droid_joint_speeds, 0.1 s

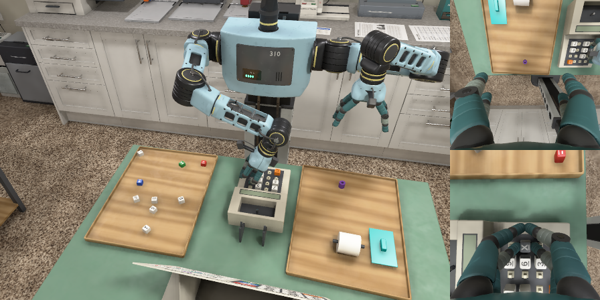R joints 91 -3 -108 84 90 -97 -95, 397 -2 55, 2 -42 -91, -100 -3 0, 0, tips 19 -6 130, 19 6 130, -19 16 131, -19 -15 131. L joints 105 77 -73 120 -70 115 -42, 357 314 300, 0 0 -100, 0 -100 0, 112, tips 19 66 131, 19 -66 131, -19 -66 131, -19 66 131. Torso joints 725. Base. Camera 1225 159 909, -73 -20 -66, -24 97 -4

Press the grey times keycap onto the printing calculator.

[0.03, 0.03, 0.03, 0.06, 0.02, -0.03, 0.02, 1.00, 0.000, 0.000, 0.000, 0.000, 0.014, 0.007, 0.000, 0.000, 0.000, 0.000, -0.012, 0.005, 0.00, 0.00, 0.00, 0.01, 0.00, 0.00, 0.01, 0.00, 0.000, 0.000, 0.000, 0.000, 0.000, 0.000, 0.000, 0.000, 0.000, 0.000, 0.000, 0.000, 0.000, 0.000, 0.000, 0.00]
